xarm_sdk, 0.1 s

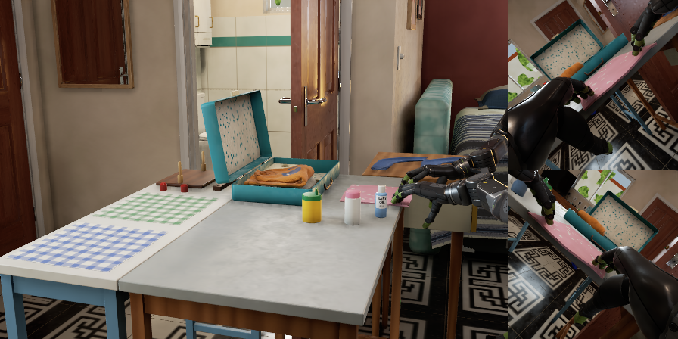R 346 -107 -15, 54 20 -82, 77 29 57, 91, tips 15 -5 124, 21 101 126, 4 100 125, -12 100 122, -28 100 105. L 350 75 -14, 52 -23 -82, -76 33 -57, 90, tips 15 4 125, 21 -99 125, 4 -102 125, -13 -101 122, -28 -100 104. Base. Camera 239 1677 460, 34 -92 -22, -94 -34 -2
right.set_servo_cartesian([346.2, -106.9, -15.0, 145.0, 0.2, 110.4])
right.set_gripper_position(802)
right.move_thumb(15.0, -5.2, 124.0)
right.move_index(20.9, 100.6, 125.6)
right.move_middle(4.1, 100.2, 124.8)
right.move_ring(-12.3, 100.4, 121.6)
right.move_little(-27.7, 99.9, 104.7)
left.set_servo_cartesian([349.6, 74.8, -14.4, -145.5, 0.0, -113.6])
left.set_gripper_position(794)
left.move_thumb(15.3, 3.8, 124.6)
left.move_index(21.2, -99.5, 125.2)
left.move_middle(4.2, -102.4, 125.1)
left.move_ring(-12.9, -100.7, 121.9)
left.move_little(-28.1, -99.9, 104.4)
base.move(0.0, 0.0, 0.0)

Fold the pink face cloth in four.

right.set_servo_cartesian([351.6, -104.7, -12.8, 144.0, 0.1, 110.4])
right.set_gripper_position(773)
right.move_thumb(14.9, -1.8, 124.4)
right.move_index(21.3, 102.4, 125.1)
right.move_middle(4.1, 92.8, 124.8)
right.move_ring(-12.3, 94.5, 121.6)
right.move_little(-27.8, 97.2, 105.9)
left.set_servo_cartesian([355.1, 72.2, -12.4, -144.1, -0.1, -113.6])
left.set_gripper_position(698)
left.move_thumb(15.3, -1.3, 124.2)
left.move_index(21.2, -91.8, 125.1)
left.move_middle(4.2, -92.7, 125.2)
left.move_ring(-12.9, -95.6, 121.9)
left.move_little(-27.9, -94.0, 107.2)
base.move(0.2, 0.1, 0.0)
